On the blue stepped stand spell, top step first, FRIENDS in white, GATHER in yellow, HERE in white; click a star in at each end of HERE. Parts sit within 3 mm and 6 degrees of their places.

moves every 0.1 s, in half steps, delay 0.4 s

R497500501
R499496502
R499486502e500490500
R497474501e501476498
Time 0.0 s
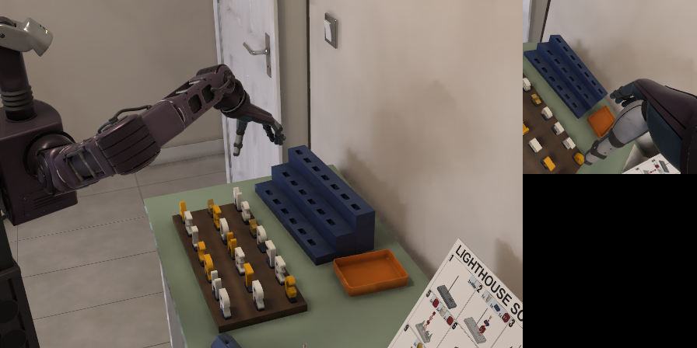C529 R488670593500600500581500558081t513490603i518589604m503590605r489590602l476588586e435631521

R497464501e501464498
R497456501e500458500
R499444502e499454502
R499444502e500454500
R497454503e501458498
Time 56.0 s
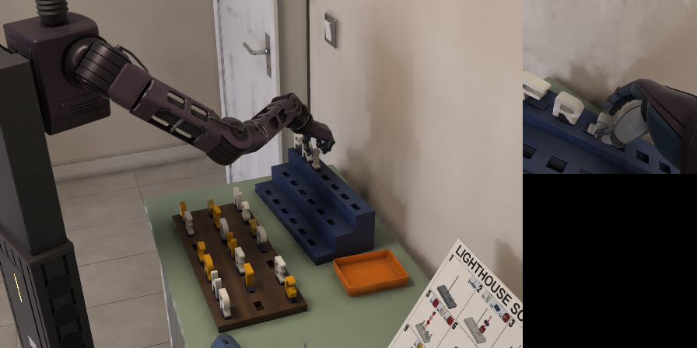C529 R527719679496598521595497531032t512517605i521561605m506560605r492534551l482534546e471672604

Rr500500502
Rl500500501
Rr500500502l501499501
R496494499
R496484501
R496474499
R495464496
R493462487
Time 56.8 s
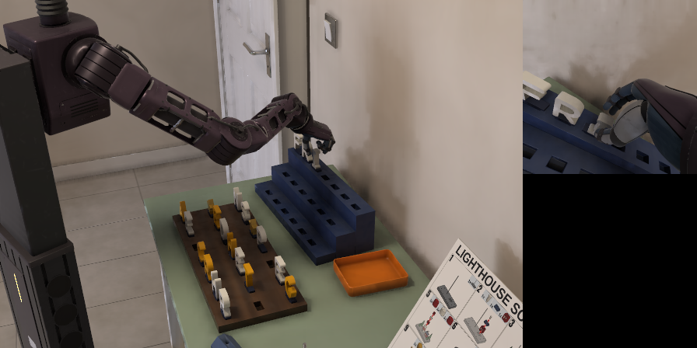C529 R527719679496598521595497531030t513518605i520561605m506561605r492534555l482533550e471672604

R492468472498500499500
R486482458
R481496448496500499500
R479506439
R477514428496500499500
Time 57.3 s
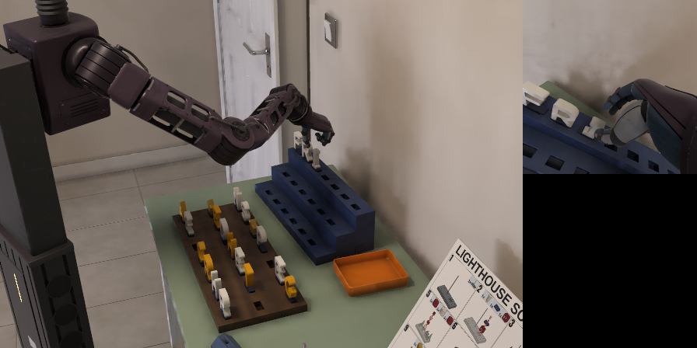C529 R526711677497598521595497531030t513518605i520561605m506561605r492534556l482533550e473671601

R473520418494500498500
R473524414494500498500
R471522413494500498500e485486414
R471520413494500498500
R471520413492500498500
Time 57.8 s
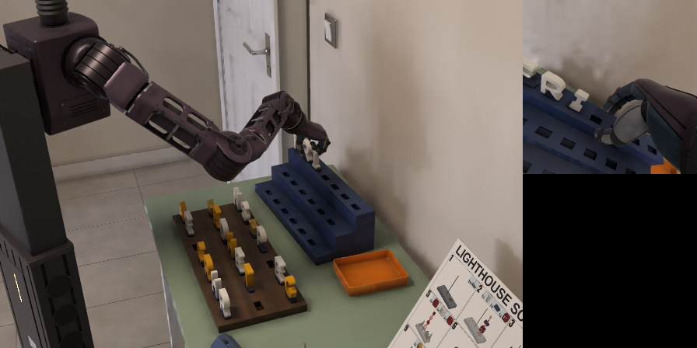C529 R521712661498598518595497531030t513518605i520561605m506561605r492534556l482533550e472672586

R472522416492500498500
R472522416492500498500
R472522416494500498500
R474522416494500498500
R475522414492500498500
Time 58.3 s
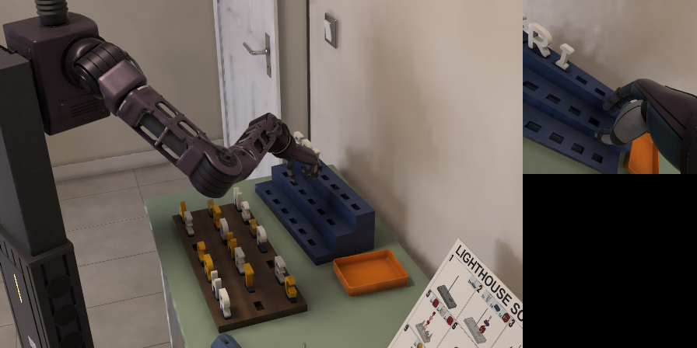C529 R515717640500599513595496531030t513518605i520561605m506561605r492534556l482533550e467669564

R472522416492500498500
R472522416494500498500
R473522420494500498500
R474522423494500498500
R476524430496500499500e497452476
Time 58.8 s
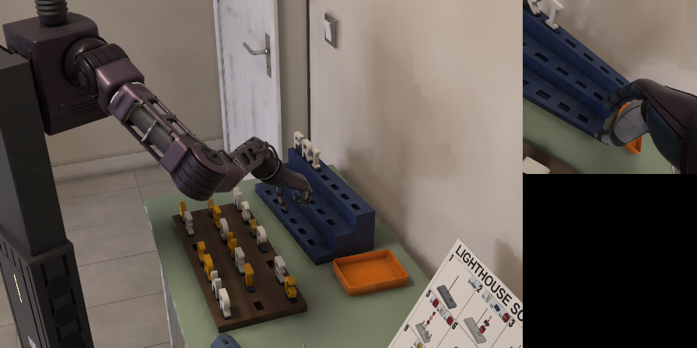C529 R508724615503600507595495531030t513518605i520561605m506561605r492534556l482533550e462660547

R481528435496500499500
R485532449
R488538465498500499500
R490542478
R495538490
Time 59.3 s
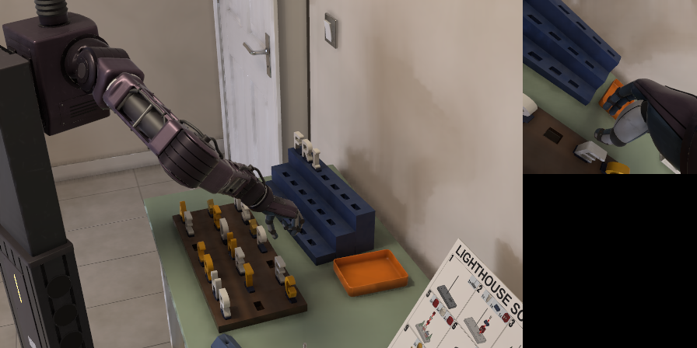C529 R502729596504600503595495531030t513518605i520561605m506561605r492534556l482533550e459646536

R498532499
R499524502
R499516502
hold
hold
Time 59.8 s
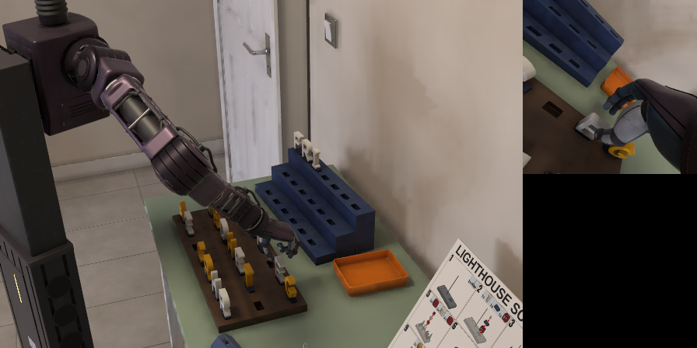C529 R499740587505600502595495532030t513518605i520561605m506561605r492534556l482533550e455649535

hold
hold
hold
R501500503
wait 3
Rt500505500i500495500m500495500
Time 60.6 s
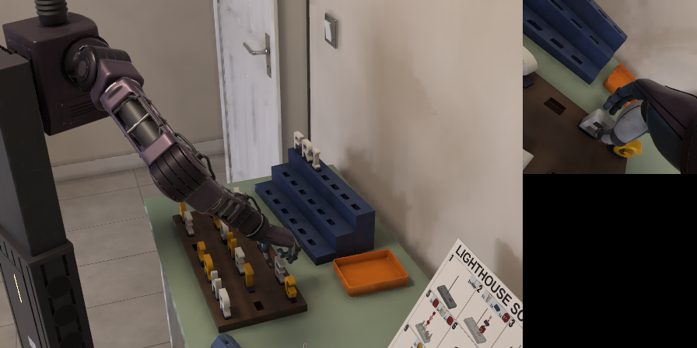C529 R499743587505600502595495532030t513518605i520561605m506561605r492534556l482533550e453653535

hold
Rt500505500i500495500m500495500
Rt500505500i500495500m500495500
Rt500504500i500495500m500495500
Rt500504500i500495500m500495500
Rt500504500i500495500m500494500
Rt500505500i500495500m500494500
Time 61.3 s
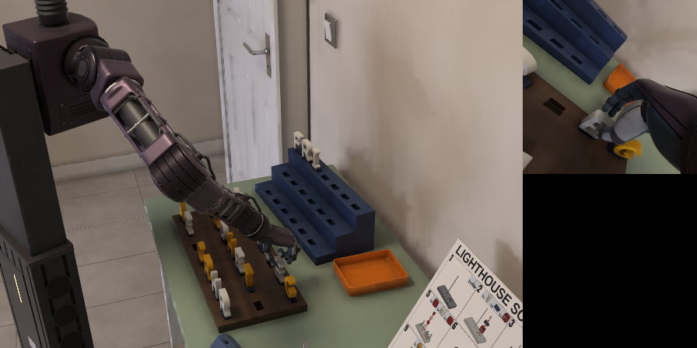C529 R499743587505600502595495532021t513522605i520556605m506556605r492534556l482533550e453653536

Rt500500499i500494500m500499500
Rt500508498i499497499m499497498r500500499
Rt502517494i498494497m499493496r500500497l500500498
Rt503525490i498492495m499490494
Ri498490496m499490495
